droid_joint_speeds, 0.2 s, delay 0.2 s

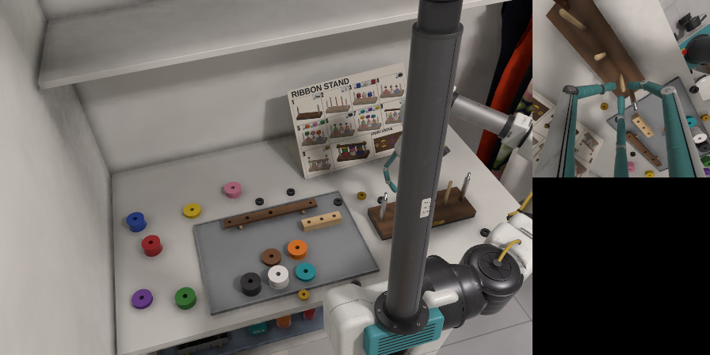R joints 105 64 -86 107 -84 99 110, 488 -275 139, 0 1 -100, -39 92 0, 24, tips 0 -18 199, 16 10 200, -16 9 200. Torso joints 254. Base. Camera -339 273 1133, 70 -13 -70, -25 -97 -7

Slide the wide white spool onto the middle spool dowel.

[0.10, -0.19, -0.01, 0.06, 0.13, 0.00, -0.39, 0.87, 0.000, 0.000, 0.000, 0.000, 0.000, 0.000, 0.000, 0.000, 0.000, 0.002, 0.000, 0.000, 0.00]
